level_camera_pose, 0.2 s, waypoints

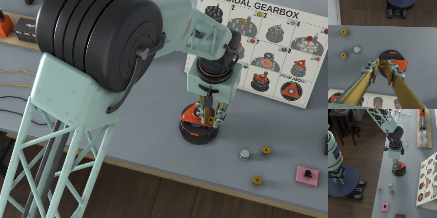R 78 1082 616, 0 100 0, -92 0 39, 24. Camera 1204, -5 86 51, 100 6 0
R519770404500600500408500539024

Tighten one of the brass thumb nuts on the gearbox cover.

R519770404500600500428500569012
